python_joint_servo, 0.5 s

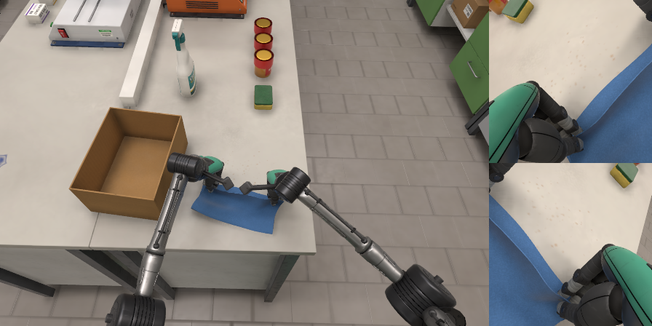R joints 51 4 -54 77 20 -85 46, 535 48 30, -17 -2 -99, 98 9 -17, 0, tips 15 35 125, 22 48 125, 4 46 125, -12 47 122, -28 90 109. L joints 37 26 -20 82 38 -80 -9, 571 225 28, -15 6 -99, -90 41 16, 0, tips 14 -37 126, 21 -50 125, 3 -52 127, -12 -47 122, -28 -49 109. Torso joints 325. Camera 142 138 832, 54 -1 -84, 2 -100 2
right.servo_j([0.886, 0.072, -0.942, 1.346, 0.358, -1.477, 0.797])
right.gripper.move(0.000)
right.move_thumb(0.015, 0.035, 0.125)
right.move_index(0.022, 0.048, 0.125)
right.move_middle(0.004, 0.046, 0.125)
right.move_ring(-0.012, 0.047, 0.122)
right.move_little(-0.028, 0.090, 0.109)
left.servo_j([0.648, 0.445, -0.351, 1.438, 0.668, -1.398, -0.155])
left.gripper.move(0.000)
left.move_thumb(0.014, -0.037, 0.126)
left.move_index(0.021, -0.050, 0.125)
left.move_middle(0.003, -0.052, 0.127)
left.move_ring(-0.012, -0.047, 0.122)
left.move_little(-0.028, -0.049, 0.109)
torso.move(0.325)

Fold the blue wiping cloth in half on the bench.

right.gripper.move(0.027)
right.move_thumb(0.015, 0.025, 0.124)
right.move_index(0.021, 0.067, 0.125)
right.move_middle(0.004, 0.067, 0.125)
right.move_ring(-0.013, 0.068, 0.122)
right.move_little(-0.027, 0.073, 0.109)
left.gripper.move(0.029)
left.move_thumb(0.015, -0.025, 0.124)
left.move_index(0.021, -0.069, 0.126)
left.move_middle(0.004, -0.068, 0.125)
left.move_ring(-0.013, -0.068, 0.122)
left.move_little(-0.028, -0.069, 0.110)
